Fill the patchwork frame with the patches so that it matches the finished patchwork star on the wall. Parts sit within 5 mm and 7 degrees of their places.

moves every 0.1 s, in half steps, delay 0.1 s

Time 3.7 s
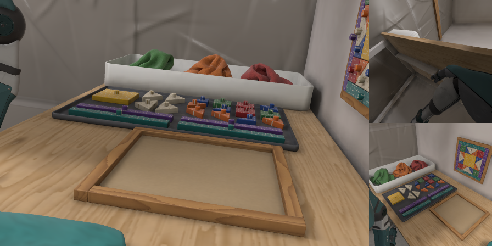C517 R435604470568554549550416522096t515488623i521606624m504606625e407514447

hold
Rm500498500
Ri498500500m500481499
Ri496500500m500456485
Ri495500500m501446462
Rm502460457
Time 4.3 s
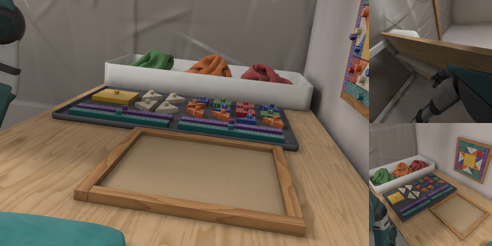C517 R435604470568554549550416522085t515488623i518605624m504571617e407514447

Ri498500500m502483470
Rm501496488
Rm500499494
Rt500501500i500499500m500500495
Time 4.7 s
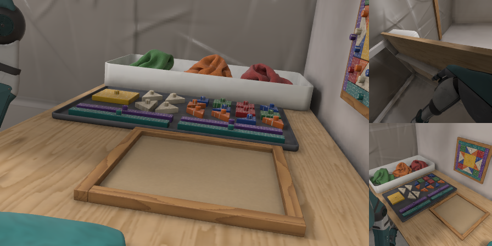C517 R435604470568554549550416522071t515488623i516605624m506544579e407514447

R497502500496500507500t500512501i500489501
R493504502490498518500t500513501i500487501
R486504504479496532500t500513499i499485495
R478506504471494547500t500511493i500486487
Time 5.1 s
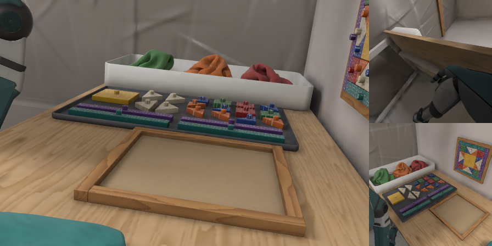C517 R434605470563562547557422527053t515500624i516593625m506544574e411512450

R469506507465490554500t500513485i500487484
R465506509462488557500t500511485i501490489
R460502512459484557500t501511489i501491495
R454498515458482556500t501511495i501491498
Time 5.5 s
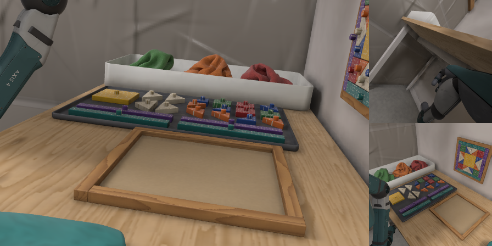C517 R426607471531590530577458547029t516515609i516575609m506544574e425498463

R450492517456478555500t501507498i501494499
R447484520453476552500t501508500i501495500
R446464524453474549500t500499499i500498499
R444444530453472546500t500504498i501492497m500500497
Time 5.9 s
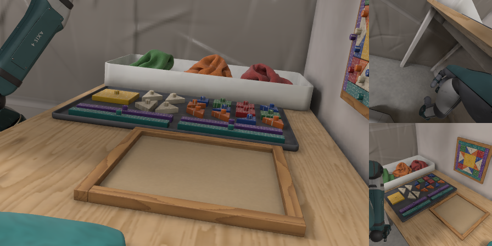C517 R415605473493600501575505566014t517526607i517567608m506543574e431478480

R447418538451472542500t500501500i500499500m500500501
R456394543454472536500m500500501
R470378545460478529500t500501500i500499501m500500501
R484372548468484520500t501507497i501492497m500500497
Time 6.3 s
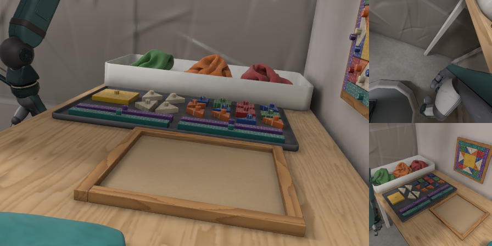C517 R404587478471590466555545570012t517527606i518565607m506543574e425449497

R508374545478494515500t500503499i500498499m500501500
R530376538485504511500t500499501i499504501m500500501
R554380524493516505500t500497502
R574386510500530500500
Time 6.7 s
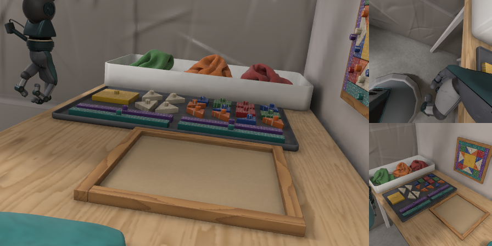C517 R405564485465582454549558565008t517530605i518563606m506544573e420417499

R592398497507540495500
R605414485510546492500
R619430472512550489500
R625446462513550485500
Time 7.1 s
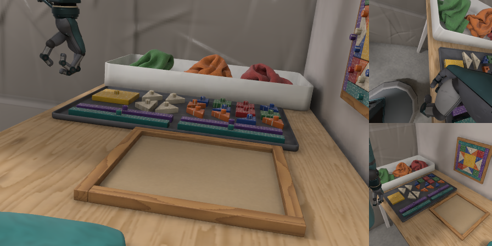C517 R425541485456585470568553550011t517528606i517566607m506543574e427395483

R631460456515546484500
R632474455512544484500
R634486456512540484500
R635494455510538482500
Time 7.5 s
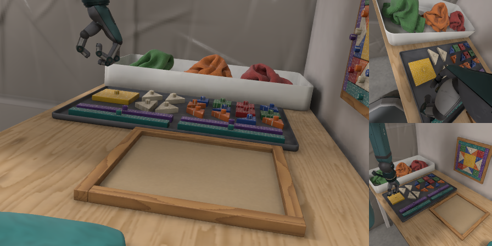C517 R451534478459591492586542528011t517528606i517566608m506543574e435387465

R636498453510534482500
R639502450509532481500
R639506447509530481500
R636508445509528481500
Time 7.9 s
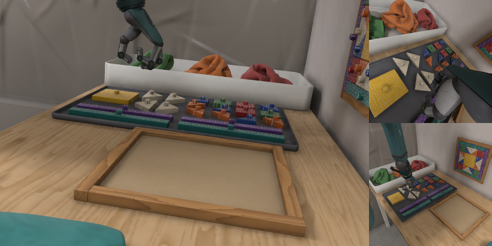C517 R478534471469595508595530509011t517528606i517566608m506543574e443390453

R632510446506524481500
R629516446506522481500
R611516452505518483500
R583512459504514487500
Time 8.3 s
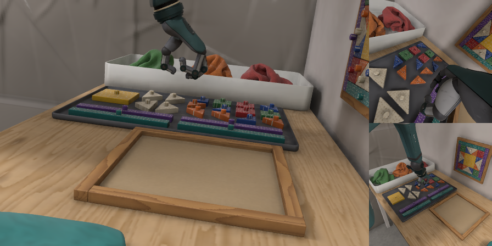C517 R505536461482597516598519494011t517528606i517566608m506543574e451398445

R550506472502510491500
hold
R505502494
hold
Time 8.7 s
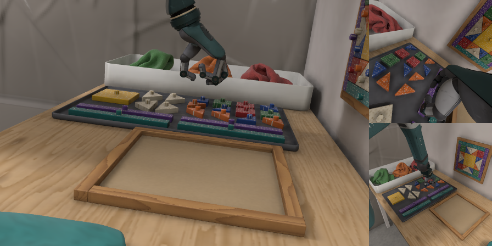C517 R513538457487597519598515489011t517528606i517566608m506543574e454403441

hold
R501500499
B502500500
B510500499
B523500497
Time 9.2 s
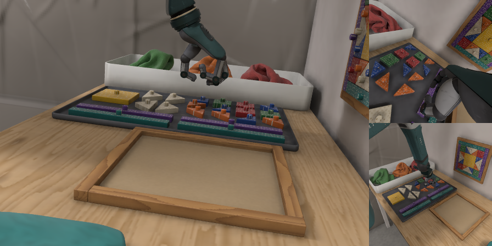C517 R514538457488598519598514489011t517528606i517566608m506543574e454403441

B531500496
R506504500500500500500 B527500496
hold
hold
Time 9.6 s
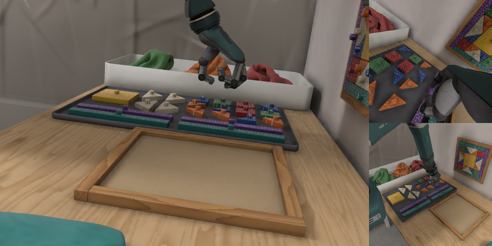C517 R525538455488597519598515488011t517528606i517566608m506543574e464403439

hold
hold
hold
hold
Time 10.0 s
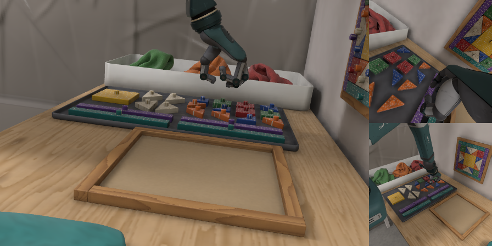C517 R525538454489598519598514488011t517528606i517566608m506543574e465403439

hold
hold
hold
hold
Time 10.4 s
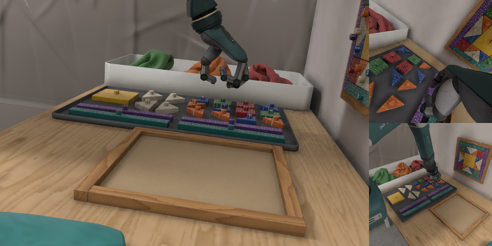C517 R525538454489598519598514488011t517528606i517566608m506543574e465403439

hold
R500498500e497500500
Re496500499
Re493502499
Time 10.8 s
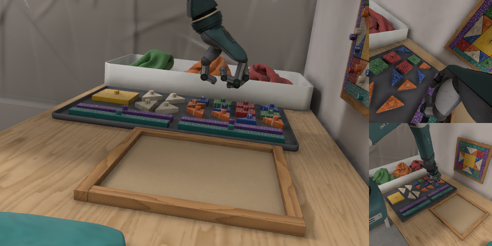C517 R525538454489598519598514488011t517528606i517566608m506543574e465403439

Re493502499
Re490504499
R500498500e489504498
Re487506499
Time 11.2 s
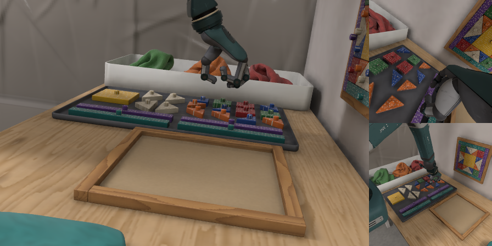C517 R525538454489598519598514488011t517528606i517566608m506543574e463404439

Re486506498
Re483508498
Re481508497
Re480510498
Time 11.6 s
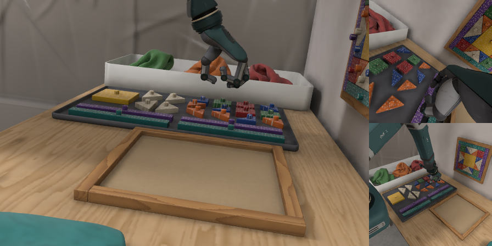C517 R525538454489598519598514488011t517528606i517566608m506543574e460406438

Re479512497
Re479512497
Re479512497
Re479512497
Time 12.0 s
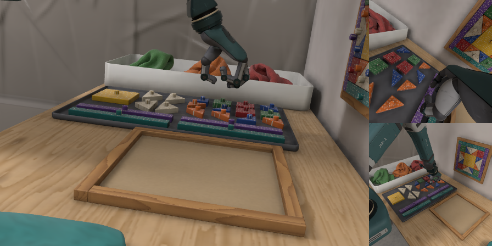C517 R525538454489598519598514488011t517528606i517566608m506543574e456408437

Re479514497
Re479514497
Re479516497
Re479516497
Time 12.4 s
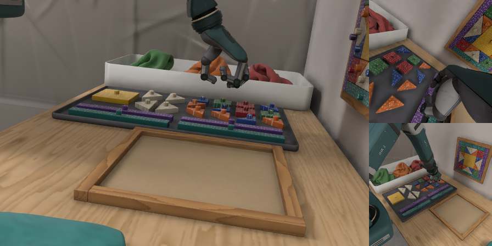C517 R525538454489598519598514488011t517528606i517566608m506543574e452411437

Re479516497
Re479518497
Re477520498
Re476520497
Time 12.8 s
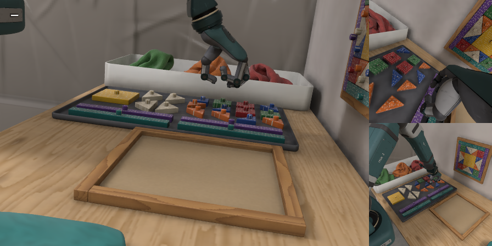C517 R525538454489598519598514488011t517528606i517566608m506543574e447414436

Re476522497
R500500500e476522497
Re479520497
Re483518498
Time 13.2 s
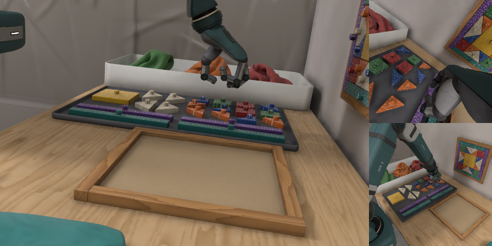C517 R525538454489598519598514488011t517528606i517566608m506543574e442419435

Re487514499
R500502500e490512499
Re493510499
hold
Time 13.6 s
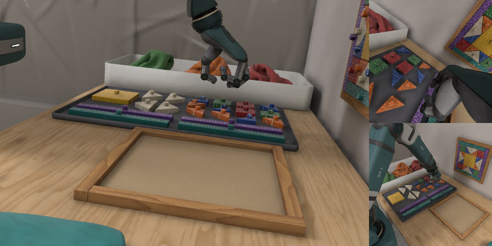C517 R525538454489598519598514488011t517528606i517566608m506543574e439422435

hold
hold
hold
R507508495493488499500
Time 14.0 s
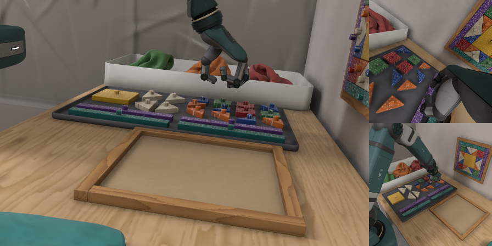C517 R525538454488598519598514488011t517528606i517566608m506543574e439422435

R514516491483472495500
R521528486471452493500
R528534484463438491500
R529540483458432489500
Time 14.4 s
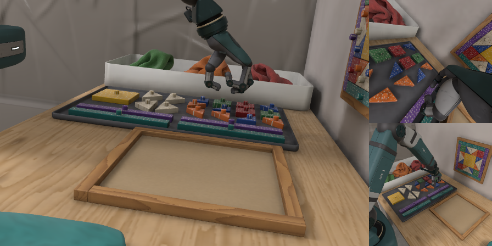C517 R527541452489599506599511505011t517528606i517566608m506543574e442425435

R527542482460434488500
R522538485468450490500
R514534488478466494500
R507520493489484498500
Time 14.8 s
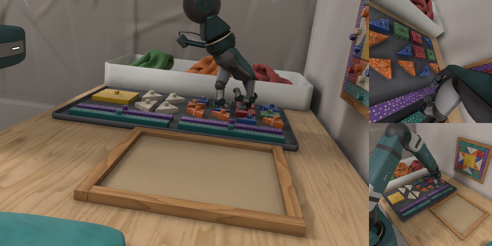C517 R533549448501597476589511545011t517528606i517566608m506543574e448431436

hold
hold
hold
R497512503500500500500
R496522504
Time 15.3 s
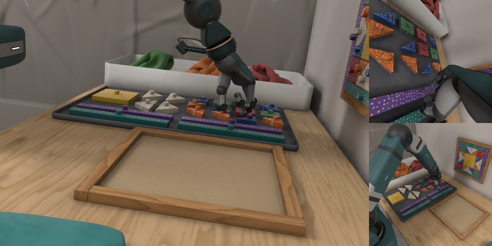C517 R534551447503596471586512550011t517528606i517566608m506543574e450432436

R496524504
R499520501
hold
R500504500
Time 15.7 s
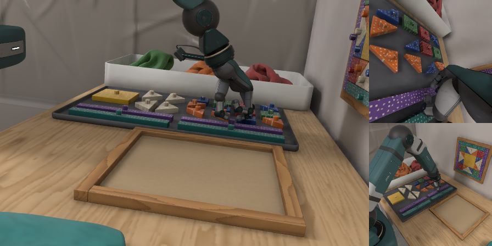C517 R534556447503596472585512551011t517528606i517566608m506543574e452435436

hold
Rt500505500i500495500
hold
Ri500495500
Ri500495500
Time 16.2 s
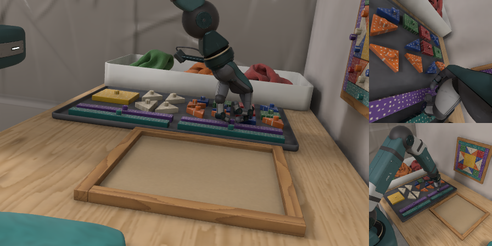C517 R534556447503596472585512551007t517531606i518564608m506543574e452435436

Rt500501500i500495500
Rt500502500i500495500
Rt500499500i500499500
Rt501500499i501498499m500500499
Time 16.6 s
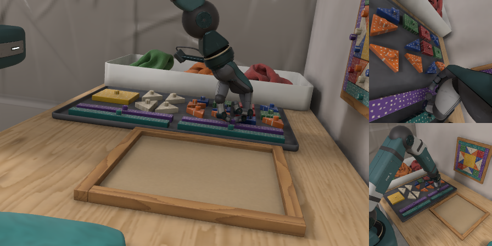C517 R534556447503596472585512551002t517533607i518558608m506543574e452435436

Rt501501498i501498498m500500497
Rt501503498i501497498
Rt500503499i500497499m500500497
R501498499m500500497
R501494499m500500497
R500488500m500500497
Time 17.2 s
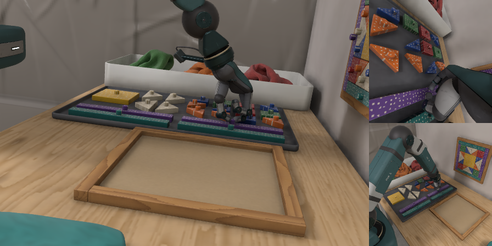C517 R534556447503596472585512551001t518534606i519557608m506543570e452435436

R500478500m500501498
R500466500
R499466499
hold
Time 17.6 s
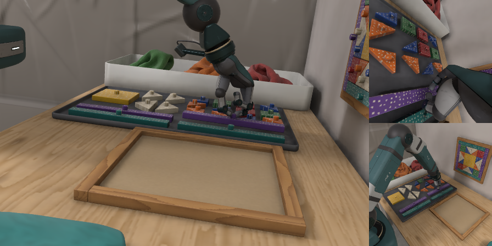C517 R534553447504596472585512551001t518534606i518558608m506544567e450433436

hold
hold
hold
R496478486501504499500
